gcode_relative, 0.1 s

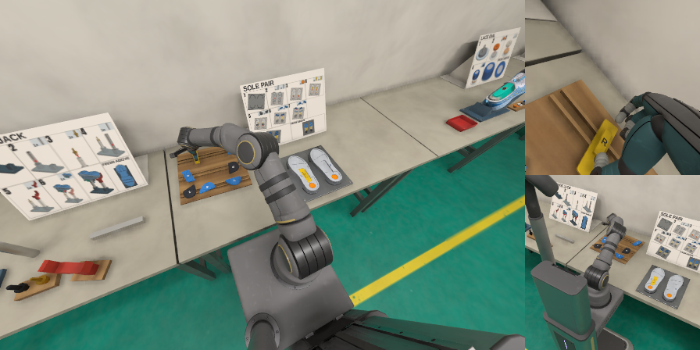R 641 209 28, -1 0 -100, 100 6 -1, 30, tips 13 10 91, 13 69 92, 5 37 62. Base. Head -23 54. Camera 7 131 642, 54 -23 -81, -39 -92 0

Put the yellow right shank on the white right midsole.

G91 G1 X-1.3 Y-0.5 Z-4.0
